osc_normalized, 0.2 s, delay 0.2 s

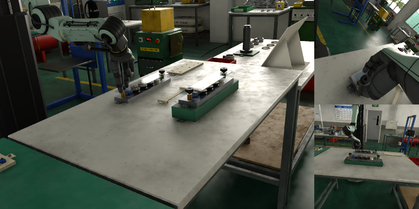R 542 130 63, 0 1 -100, -58 81 0, 40, tips 19 27 149, 30 86 150, 8 85 150, -13 48 79. Base. Camera 1419 -637 435, -63 69 -37, 75 65 -6

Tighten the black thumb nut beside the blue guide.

[0.000, 0.000, 0.000, 0.000, 0.000, 0.000, 0.54, 0.001, 0.013, 0.000, 0.000, -0.011, 0.000, 0.000, -0.020, 0.000, 0.000, 0.000, 0.000, 0.000, 0.000, 0.000]
